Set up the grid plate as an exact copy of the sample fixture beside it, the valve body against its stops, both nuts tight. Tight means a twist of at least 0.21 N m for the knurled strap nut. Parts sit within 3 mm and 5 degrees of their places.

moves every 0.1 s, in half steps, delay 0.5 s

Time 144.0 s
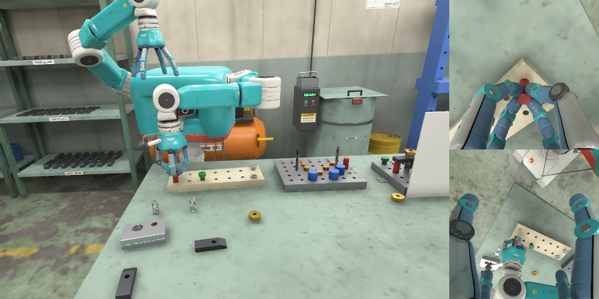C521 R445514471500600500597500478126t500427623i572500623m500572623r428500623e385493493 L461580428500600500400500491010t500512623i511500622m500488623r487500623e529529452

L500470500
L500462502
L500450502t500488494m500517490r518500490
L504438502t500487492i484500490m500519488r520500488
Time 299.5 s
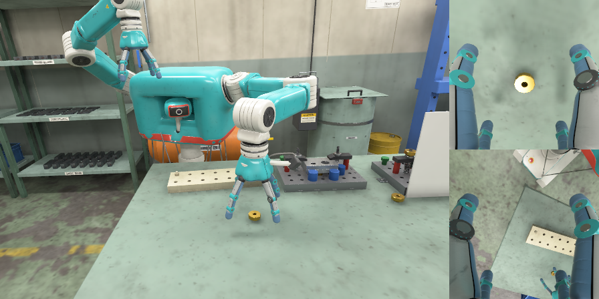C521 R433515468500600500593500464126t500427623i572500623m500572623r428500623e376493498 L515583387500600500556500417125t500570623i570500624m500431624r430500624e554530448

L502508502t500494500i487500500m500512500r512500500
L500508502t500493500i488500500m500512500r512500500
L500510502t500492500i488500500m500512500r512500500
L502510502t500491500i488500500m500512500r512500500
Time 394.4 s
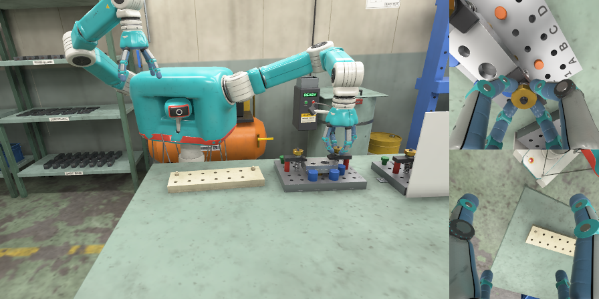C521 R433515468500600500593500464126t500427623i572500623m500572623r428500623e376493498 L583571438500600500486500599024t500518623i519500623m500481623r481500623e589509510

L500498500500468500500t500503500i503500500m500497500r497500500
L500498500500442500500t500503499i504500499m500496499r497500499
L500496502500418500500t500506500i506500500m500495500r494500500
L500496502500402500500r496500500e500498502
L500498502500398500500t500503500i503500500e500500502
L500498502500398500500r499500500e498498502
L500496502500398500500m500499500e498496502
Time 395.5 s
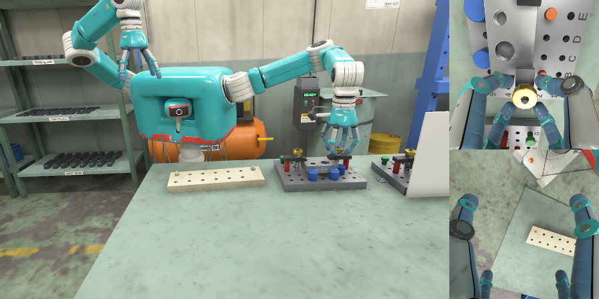C521 R433515468500600500593500464126t500427623i572500623m500572623r428500623e376494498 L583571438500600500410500544038t500527623i526500623m500475623r474500623e589508510

L500496502500398500500
L500498502500398500500
L500498502500398500500
L500496500498398500500
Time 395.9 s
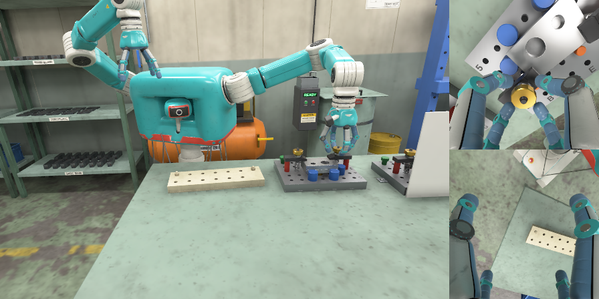C521 R433515468500600500593500464126t500427623i572500623m500572623r428500623e376494498 L583571438500600500402500478039t500527623i526500623m500474623r474500623e588507510

L500496500500398500500e498498502
L500496502500398500500
L500498502500398500500
L500498502500398500500
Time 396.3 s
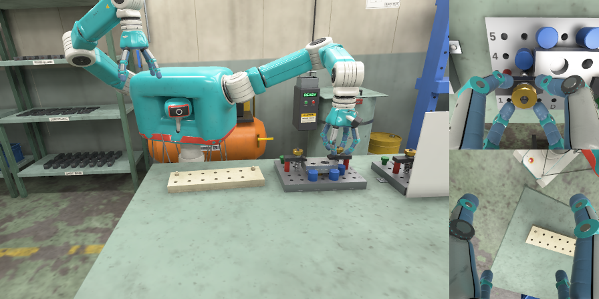C521 R433515468500600500593500464126t500427623i572500623m500572623r428500623e376493498 L583571438500600501445500416039t500527623i526500623m500474623r474500623e588505509

L500496500500398500500e500498498
L502496500500398500500
L502498500500398500500
L500498502500398500500
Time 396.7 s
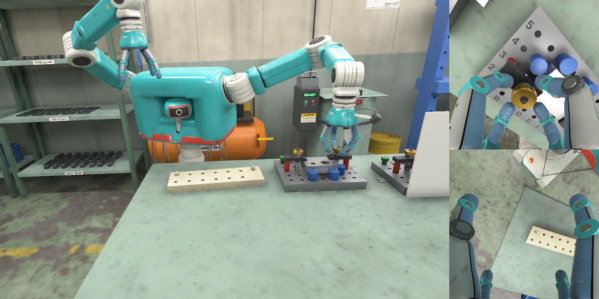C521 R433515468500600500593500464126t500427623i572500623m500572623r428500623e376493498 L583571438500600500518500402039t500527623i526500623m500474623r474500623e587504510

L500496502500398500500e498498500
L500496502500398500500
L500496500500398500500
L500496500500398500500
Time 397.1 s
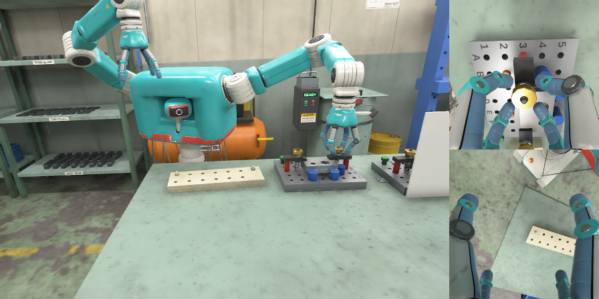C521 R433515468500600500593500464126t500427623i572500623m500572623r428500623e376493498 L583571438500600500582500442039t500527623i526500623m500474623r474500623e587503509

L502496500500398500500e498496498
L502496502500398500500e500498500
L500498502500410500500
L500498502500428500500
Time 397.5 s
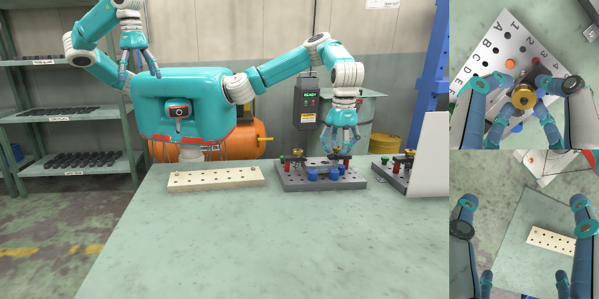C521 R433515468500600500593500464126t500427623i572500623m500572623r428500623e376494498 L583571438500600500599500515039t500527623i526500623m500474623r474500623e586502509

L500496502500454500500
hold
L500496500500496500500
hold
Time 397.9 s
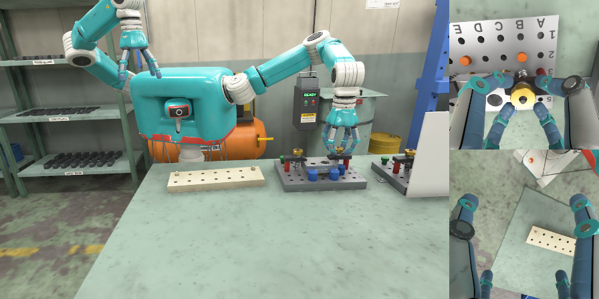C521 R433514468500600500593500464126t500427623i572500623m500572623r428500623e376493498 L583571438500600500556500583039t500527623i526500623m500474623r474500623e586501509

hold
Lt500495500i495500500m500504500r504500500
hold
Lt500495500i494500500m500504500r504500500
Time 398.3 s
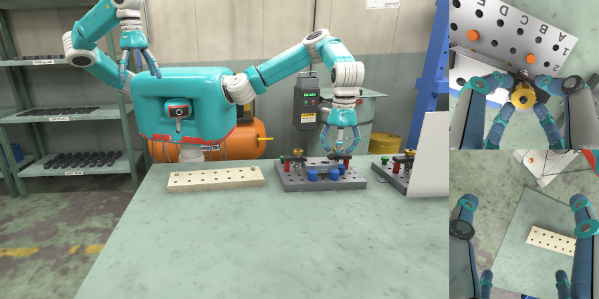C521 R433515468500600500593500464126t500427623i572500623m500572623r428500623e376493498 L583571438500600500537500593039t500527623i526500623m500474623r474500623e585500508

Lt500495500i494500500m500505500r505500500
Lt500495500i494500500r505500500
Lt500497500i499500499m500505500r505500500
Lt500500499i500500499m500501500r502500500
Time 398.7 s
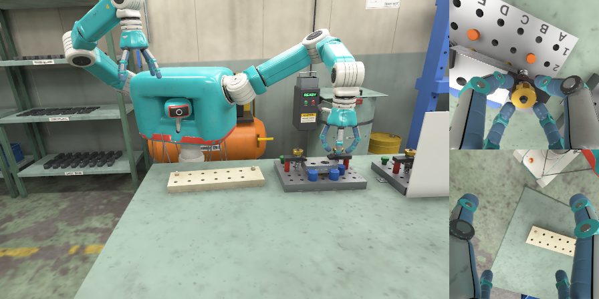C521 R433515468500600500593500464126t500427623i572500623m500572623r428500623e376493498 L583571438500600500537500593033t500523623i523500623m500476623r476500623e585500508

Lt500494497i490500496m500508497r507500497
L500498502500512500500t500489495i483500493m500513494r513500494
L500498502500532500500t500488495i482500492m500514493r513500493
L500498502500558500500i484500493
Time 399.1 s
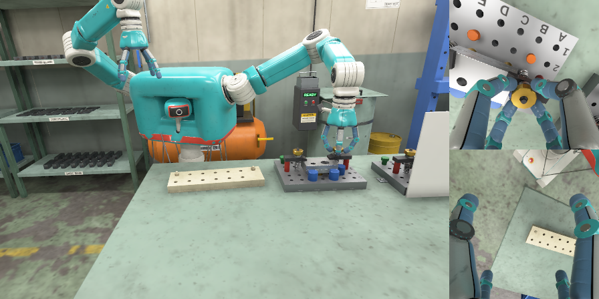C521 R433515468500600500593500464126t500427623i572500623m500572623r428500623e376493498 L583571438500600500537500593026t500520624i521500624m500480624r481500624e585500508

L500498502500582500500t500490496r513500494
L500496502500596500500e506510504
L500496502500602500500e506512504
L500498502500602500500e504510502
L500496502500604500500
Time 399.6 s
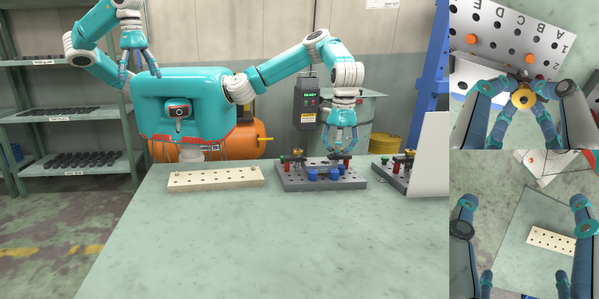C521 R433515468500600500593500464126t500427623i572500623m500572623r428500623e376493498 L583571438500600500552500585024t500519623i519500623m500481623r482500623e585500508

L500496502500604500500
L502496502500604500500t500489495i484500493m500514493r514500493
L500496502500602500500t500490496i485500494m500513494r513500494
L500496502500602500500t500489495i484500493m500514493r514500493e506510502
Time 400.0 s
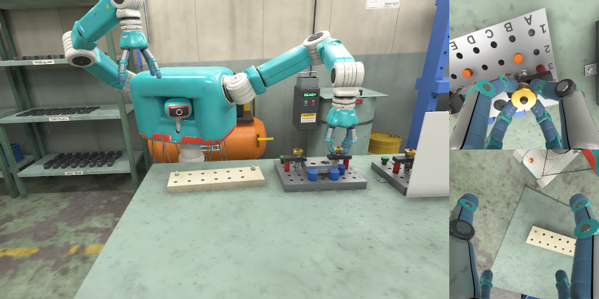C521 R433515468500600500593500464126t500427623i572500623m500572623r428500623e376494498 L583571438500600500595500530024t500518623i519500623m500481623r481500623e586502509

L502496502500602500500t500490495i485500493m500513494r513500494
L502496502500604500500t500489495i484500492m500514493r514500493
L500496502500602500500t500490495i485500493m500513494
L500496502500602500500t500489495i483500492m500515493r516500493
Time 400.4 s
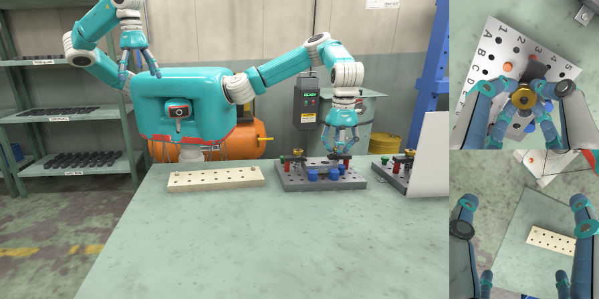C521 R433515468500600500593500464126t500427623i572500623m500572623r428500623e376493498 L583571438500600500584500446024t500519623i519500623m500481623r481500623e587503509

L502496502500602500500t500490495i485500493m500513494r513500494e504510502
L502496502500602500500e504512502
L502494502500604500500e504508502
L502494502500604500500
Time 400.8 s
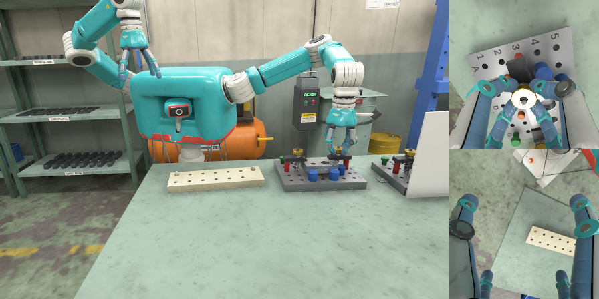C521 R433515468500600500593500464126t500427623i572500623m500572623r428500623e376493498 L583571438500600500524500403024t500518623i519500623m500481623r481500623e587504509

L502494500500602500500t500488494i483500492m500515492r516500492
L502494500500602500500t500487494i482500491m500517491r517500491
L502494502500604500500t500486493i480500490m500519490r519500490
L502494502500604500500e504510502
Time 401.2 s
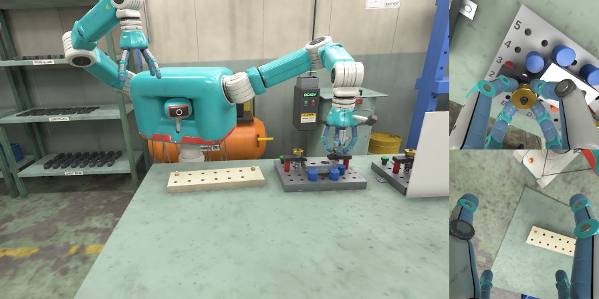C521 R433515468500600500593500464126t500427623i572500623m500572623r428500623e376493498 L583571438500600500459500409024t500519623i519500623m500481623r481500623e588506510

L502494500500602500500
L502494500500602500500
L502494500498602500500t500487494i482500491m500516492r517500491
L502494500498602500500t500486493i480500489m500518490r519500490
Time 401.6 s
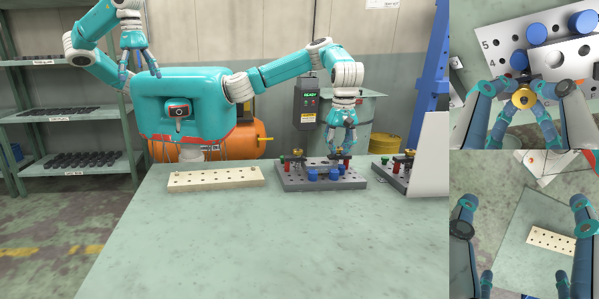C521 R433515468500600500593500464126t500427623i572500623m500572623r428500623e376493498 L583571438500600500407500463023t500519623i519500623m500481623r481500623e588506510

L502494500500602500500e502508500
L502494500500602500500e502510500
L500494500500592500500m500518491e502506500
L502494500500570500500e502504500
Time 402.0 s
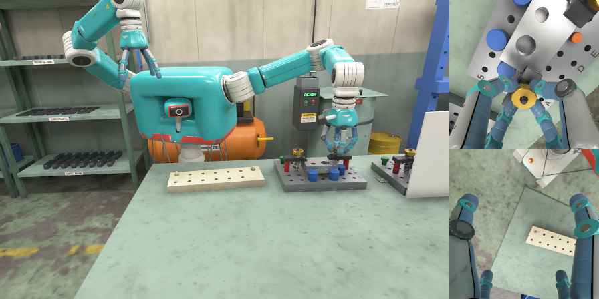C521 R433515468500600500593500464126t500427623i572500623m500572623r428500623e376493498 L583571438500600500408500539023t500519623i519500623m500482622r482500623e589507510

L502494500500546500500
Lt500487494i481501491m500516492r517501491
Lt500486493i479501489m500518490r518501490
L500494500498500500500i479501489r518501490
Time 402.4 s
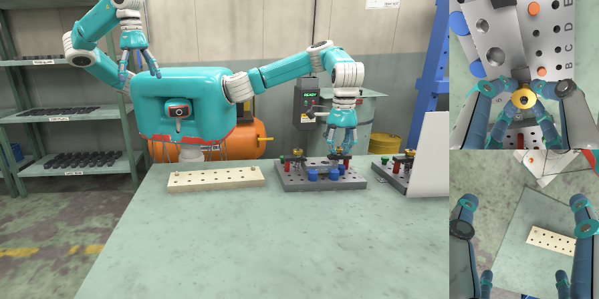C521 R433515468500600500593500464126t500427623i572500623m500572623r428500623e376493498 L583571438500600500466500594023t500519623i519500623m500482622r482500623e589509510

Li479501489r518501490
Li479501489m500518491r518501490
Lt500493497i489500496m500509496r510500496
L502494502t500499500i499500500m500501500r501500500
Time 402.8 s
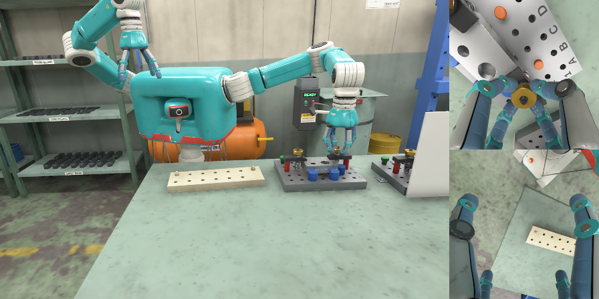C521 R433515468500600500593500464126t500427623i572500623m500572623r428500623e376493498 L583571438500600500486500599023t500519623i519500623m500481622r482500623e589509510

Lt500502500i501500500m500499500r499500500
L500496502t500503500i502500500m500498500r497500500
Lt500503499i503500499m500497499r496500499
Lt500505500i506500499m500494500r494500500
Lt500504500i505500499m500495500
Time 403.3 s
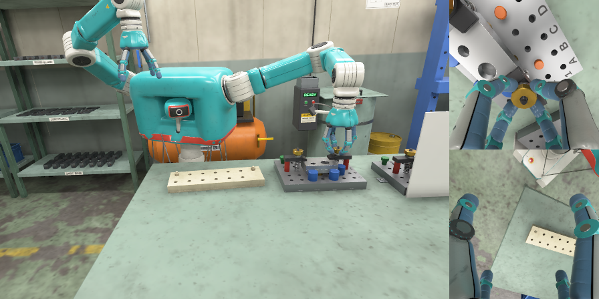C521 R433515468500600500593500464126t500427623i572500623m500572623r428500623e376493498 L583571438500600499486501599026t500520624i520500624m500480623r481500623e589509510

hold
Li501500500
hold
L500496502500488500500
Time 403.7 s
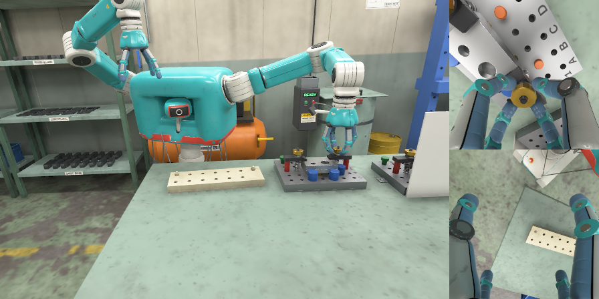C521 R433515468500600500593500464126t500427623i572500623m500572623r428500623e376493498 L583571438500600499486501599034t500524623i524500623m500476623r476500623e589509510

L500496500500468500500
L500496500500442500500
L500498500500418500500
L500498502500402500500
L500496502500398500500e500500500
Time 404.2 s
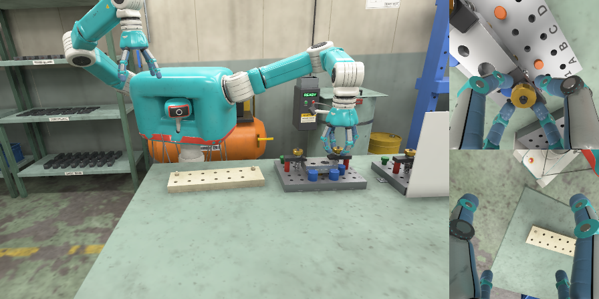C521 R433515468500600500593500464126t500427623i572500623m500572623r428500623e376493498 L583571438500600499485500599038t500526623i526500623m500474623r474500623e589509510

L500496500500396500500e500502500
L500496500500398500500e498498498
L500496502500396500500e498494500
L500496502500396500500e498494500
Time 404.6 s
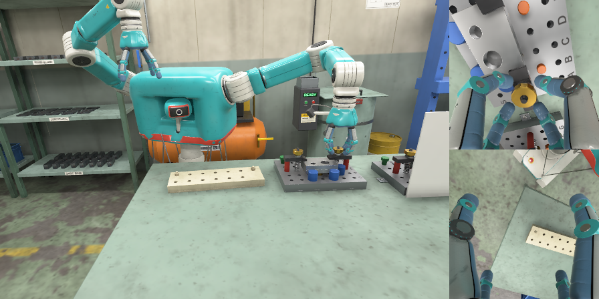C521 R433515468500600500593500464126t500427623i572500623m500572623r428500623e376493498 L583571438500600500440500580038t500526623i526500623m500474623r474500623e589508510

L500496502500398500500e498494500
L500498500500398500500e498496500
L500496500500398500500e498496500
L500496502500398500500e498494500
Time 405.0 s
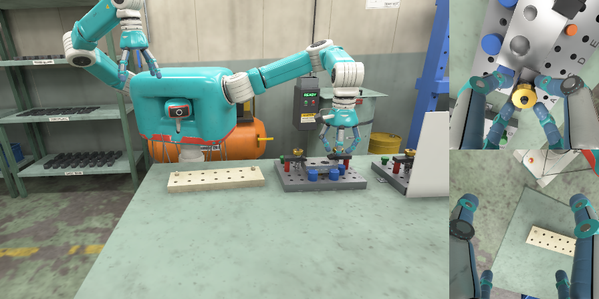C521 R433515468500600500593500464126t500427623i572500623m500572623r428500623e376493498 L583571438500600500401500516038t500526623i526500623m500474623r474500623e589507510

L500496502500396500500e498494502
L502498502500396500500e498494500
L502498502500398500500e498494500
L500496500500398500500e498494500
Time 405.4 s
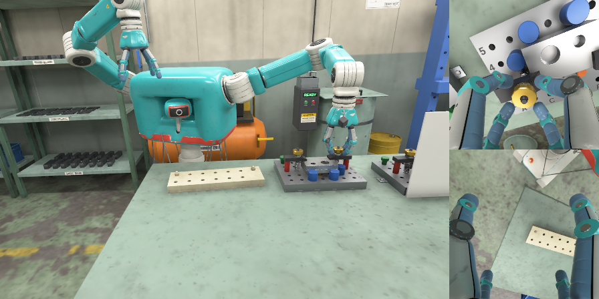C521 R433515468500600500593500464126t500427623i572500623m500572623r428500623e376494498 L583571438500600500418500443038t500526623i526500623m500474623r474500623e588506510

L500496500500398500500e498496500
L500496500500398500500e498496500
L500498502500398500500e498494500
L500496502500398500500e498494500
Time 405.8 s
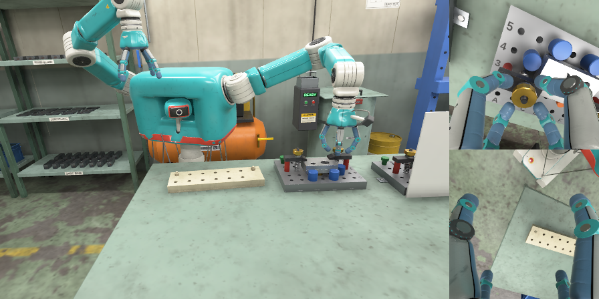C521 R433515468500600500593500464126t500427623i572500623m500572623r428500623e376493498 L583571438500600501481500402038t500526623i526500623m500474623r474500623e588505510

L502496502500398500500e498494500
L502498502500396500500e498494498
L500498500500396500500e496494498
L500496500500398500500e496494498
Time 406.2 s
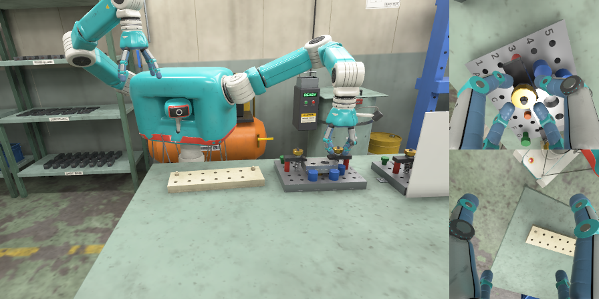C521 R433515468500600500593500464126t500427623i572500623m500572623r428500623e376493498 L583571438499600500563500422038t500526623i526500623m500474623r474500623e587504509

L500496500500398500500e496494498
L500496500500396500500e498494498
L500496502500396500500
L500496502500396500500
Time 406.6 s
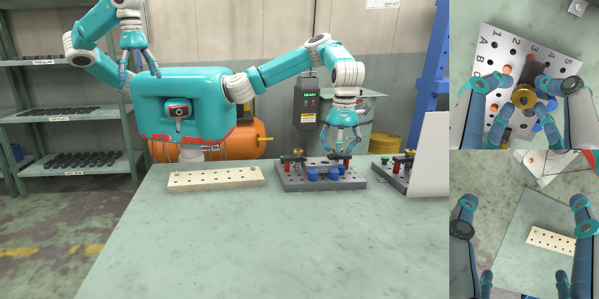C521 R433515468500600500593500464126t500427623i572500623m500572623r428500623e376493498 L583571438500600500599500488038t500526623i526500623m500474623r474500623e587503509

L500498502500410500500
L500498502500430500500
L500496502500454500500
hold
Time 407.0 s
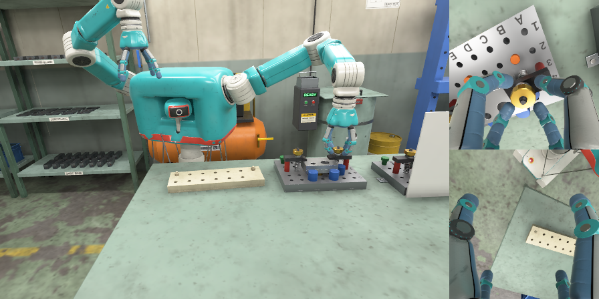C521 R433514468500600500593500464126t500427623i572500623m500572623r428500623e376493498 L583571438500600500579500561038t500526623i526500623m500474623r474500623e586501509

hold
hold
Lt500495500i495500500m500504500r505500500
hold
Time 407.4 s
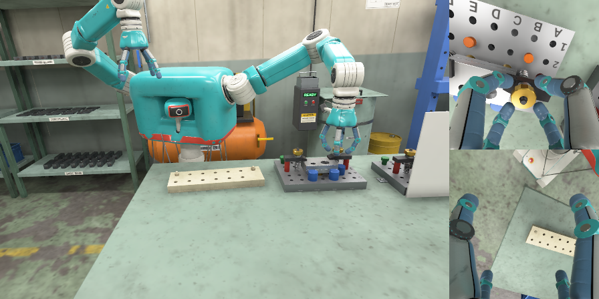C521 R433515468500600500593500464126t500427623i572500623m500572623r428500623e376493498 L583571438500600500540500592038t500526623i526500623m500474623r474500623e585499509

Lt500495500i495500500m500504500r505500500
Lt500495500i495500500m500504500r505500500
Lt500495500i495500500m500504500r505500500
Lt500495500i495500500m500504500r505500500
Lt500494498i492500497m500507498r507500497
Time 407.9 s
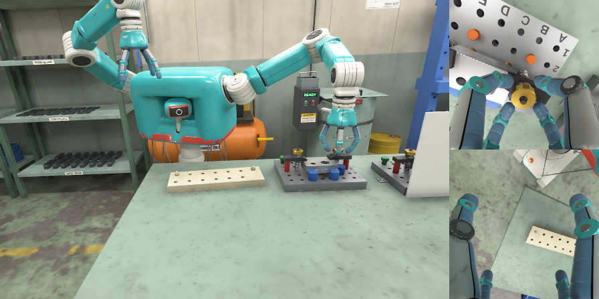C521 R433515468500600500593500464126t500427623i572500623m500572623r428500623e376493498 L583571438500600500536500593034t500524623i524500623m500475623r476500623e585499509

L500498500t500484491i476500487m500523488r523500487
L500498500500510500500t500474482i464500473m500535475r535500474
L500496500500532500500t500472479i462500468m500537470r538500469e504508502
L500496500500560500500t500473480i462500469m500537471r537500470e506510502
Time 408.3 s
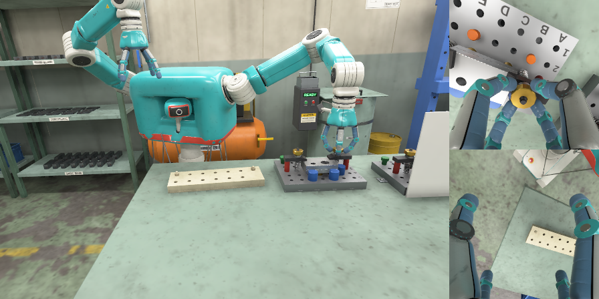C521 R433515468500600500593500464126t500427623i572500623m500572623r428500623e376493498 L583571438500600500536500593026t500518624i520500624m500479624r481500624e585499509

L500496500500584500500t500473481i463500471e504508502
L500496500500598500500m500536472r536500471e504506502
L500494502500604500500e504506502
L500496502500606500500e502506504
L498496502500606500500e502506502
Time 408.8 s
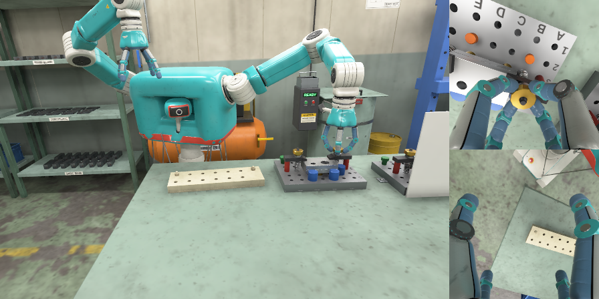C521 R433515468500600500593500464126t500427623i572500623m500572623r428500623e376493498 L583572438500600500557500582022t500517622i518500623m500481622r483500622e586501509

L498494502500604500500e504506502
L498496502500606500500e504506502
L498496504500606500500e502506502
L500494504500606500500e502506502
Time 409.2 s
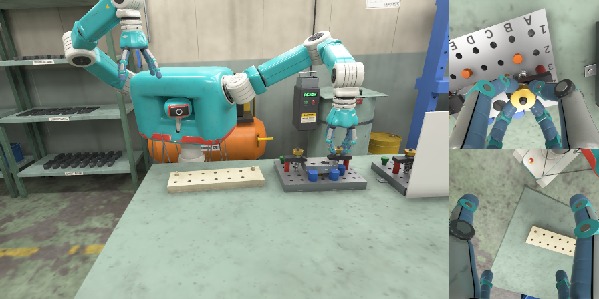C521 R433515468500600500593500464126t500427623i572500623m500572623r428500623e376493498 L583572438500600500595500530022t500517622i518500623m500481622r482500622e586502509

L500494504500604500500e502506502
L500496504500604500500e502506502
L500496504500606500500e504506502
L500494504500606500500e504506502
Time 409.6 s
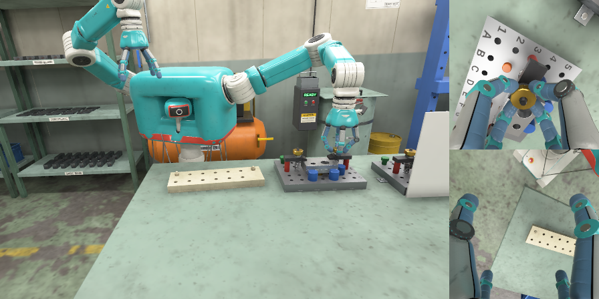C521 R433515468500600500593500464126t500427623i572500623m500572623r428500623e376493498 L583572438500600500589500454022t500517622i518500623m500481622r482500622e587503509

L500494504500606498500
L500494504500604498500
L502494504500604500500
L502494504500604500500
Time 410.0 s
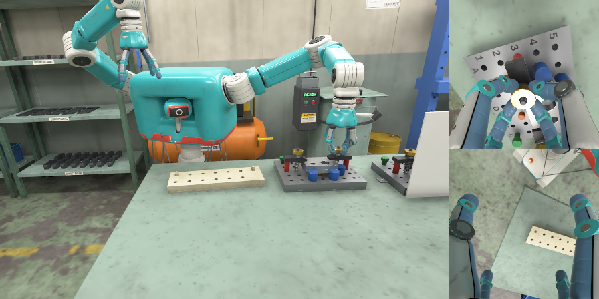C521 R433515468500600500593500464126t500427623i572500623m500572623r428500623e376493498 L583572438500600500521500402022t500517622i518500623m500481622r482500622e588505510

L502494502500606500500e504510502
L502494502500606500500e504512502
L502494502500604500500e502506502
L502494502500604500500e502504502
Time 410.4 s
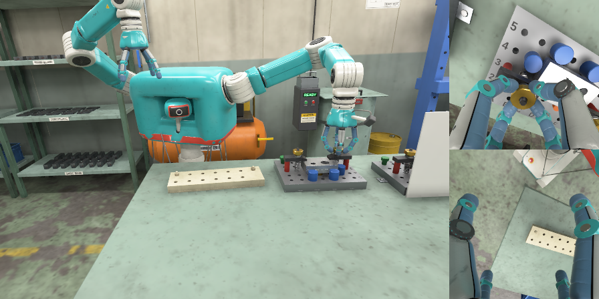C521 R433515468500600500593500464126t500427623i572500623m500572623r428500623e376493498 L583572438500600500454500411022t500517622i518500623m500481622r483500622e588505510

L504494502500594500500e502504502
L502494502498574500500
L502494500498546500500
L502494500500522500500
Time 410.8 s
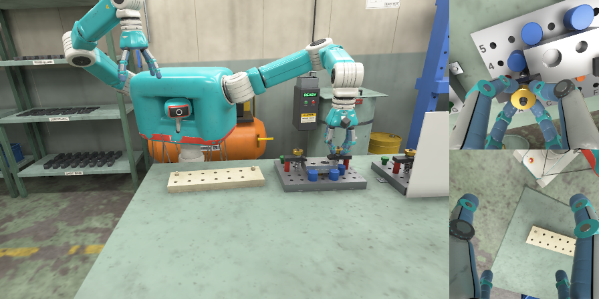C521 R433515468500600500593500464126t500427623i572500623m500572623r428500623e376493498 L583572438500600500405500470022t500517622i518500623m500481622r482500622e589507510

hold
hold
L502494500500508498500
L502494500498516498500
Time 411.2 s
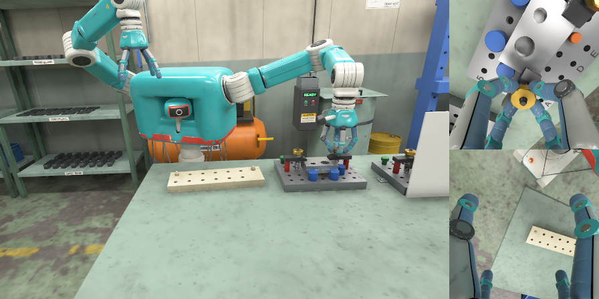C521 R433515468500600500593500464126t500427623i572500623m500572623r428500623e376493498 L583572438500600500405500531022t500517622i518500623m500481622r483500622e589508510

L502494500498524500500
L502494500500532500500
L502494500500536500500
L502492500500536500500
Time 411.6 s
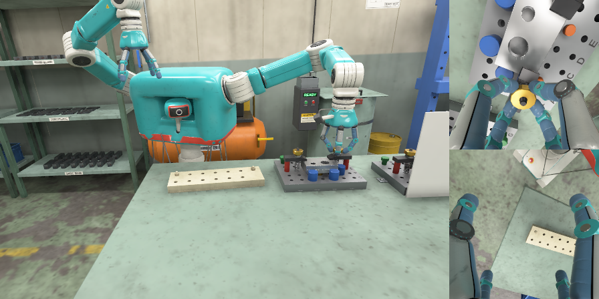C521 R433515468500600500593500464126t500427623i572500623m500572623r428500623e376493498 L583572438500600500407500538022t500517622i518500623m500481622r482500622e589508510

L502494500500536500500
L502494500498534500500
L502494500498528500500
L502494500500522500500
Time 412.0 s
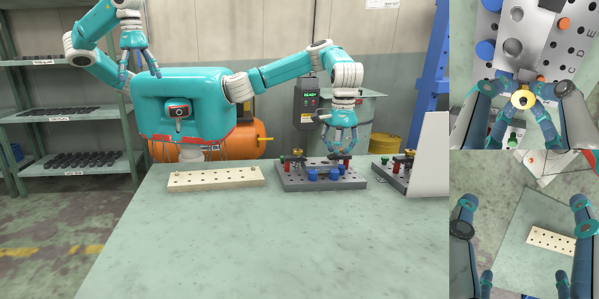C521 R433515468500600500593500464126t500427623i572500623m500572623r428500623e376493498 L583572438500600500415500553022t500517622i518500623m500481622r482500622e589508510

L502494500500514500500
hold
hold
L502494500500506500500
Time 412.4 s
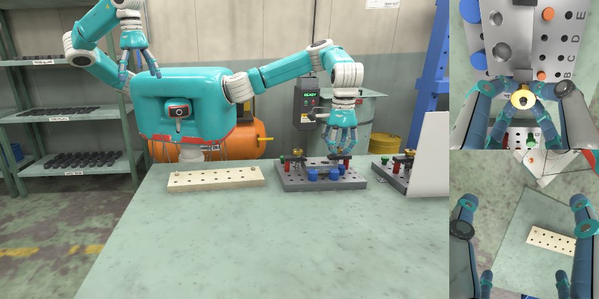C521 R433515468500600500593500464126t500427623i572500623m500572623r428500623e376493498 L583572439500600500431500572022t500517622i518500623m500481622r483500622e589508510

L502494498500512500500
L502494498498518500500e502508500
L502494498498522498500
L500494500500524498500
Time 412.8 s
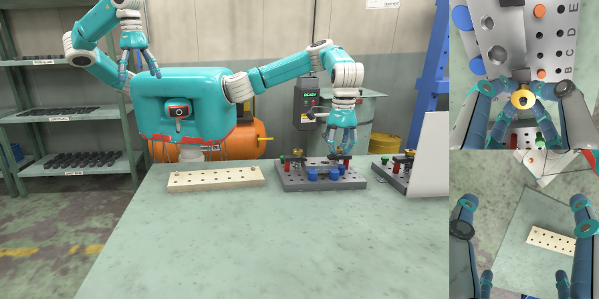C521 R433515468500600500593500464126t500427623i572500623m500572623r428500623e376493498 L583572439500600500437500577022t500517622i518500623m500481622r483500622e589508510

L500494500500526500500
L500494500500526500500
L500494500498526500500
L500494500500522500500
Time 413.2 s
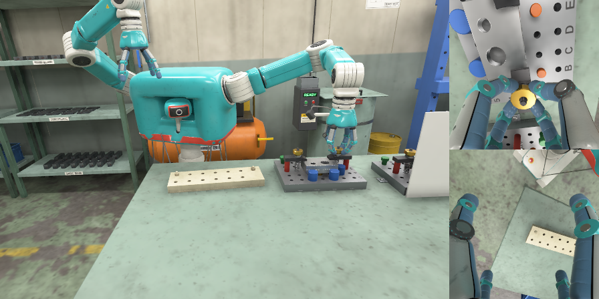C521 R433515468500600500593500464126t500427623i572500623m500572623r428500623e376494498 L583572439500600500444500583022t500517622i518500623m500481622r482500622e589509510

L500494500500516500500
hold
hold
L500494500500508500500
